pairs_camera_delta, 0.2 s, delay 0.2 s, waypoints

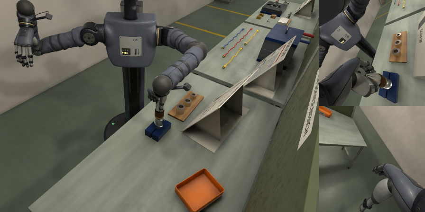R -598 -230 1045, -5 75 66, 5 67 -75, 96, tips 15 -12 123, 21 106 124, 4 106 125, -13 107 122, -28 104 102. L 2 -1 1001, -5 74 67, 13 67 -73, 31, tips 15 -23 124, 24 -68 126, 6 -69 125, -10 -40 65, -21 -39 59. Base. Camera 838, 5 -75 -66

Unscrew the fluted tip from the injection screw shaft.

R: position x=+0 y=+0 z=+0 | L: position x=+1 y=+0 z=-1 rotation rx=+0.9 ry=-19.2 rz=-17.6 grip=-16 thumb thumb_x=+2 thumb_y=-22 thumb_z=-6 index index_x=-2 index_y=+14 index_z=-4 middle middle_x=+0 middle_y=+11 middle_z=-4 ring ring_x=+0 ring_y=+0 ring_z=-4 little little_x=+1 little_y=+0 little_z=-3 | base forward=+1 left=+0 turn_left=+0.0
